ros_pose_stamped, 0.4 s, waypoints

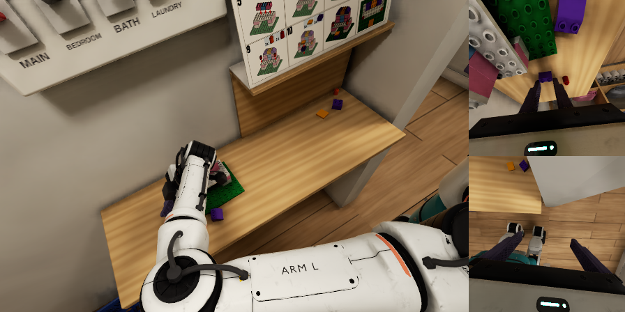R 299 -197 282, 0 0 -100, 0 -100 0, 128. L 405 619 23, 0 59 -81, -100 -1 -1, 33. Base. Camera 81 463 652, 56 -13 -82, -39 -91 -13
right_pose: {position: {x: 0.2990, y: -0.1973, z: 0.2815}, orientation: {x: 1.000, y: -0.001, z: 0.001, w: 0.002}}
right_gripper: {position: 0.1280}
left_pose: {position: {x: 0.4048, y: 0.6191, z: 0.0230}, orientation: {x: -0.676, y: 0.669, z: 0.218, w: 0.220}}
left_gripper: {position: 0.0333}
base: {forward: 0.0000, left: 0.0000, turn_left: 0.000}

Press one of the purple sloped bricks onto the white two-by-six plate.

left_pose: {position: {x: 0.4049, y: 0.6188, z: 0.0233}, orientation: {x: -0.676, y: 0.669, z: 0.218, w: 0.220}}
left_gripper: {position: 0.0205}
base: {forward: 0.0000, left: 0.0001, turn_left: 0.000}
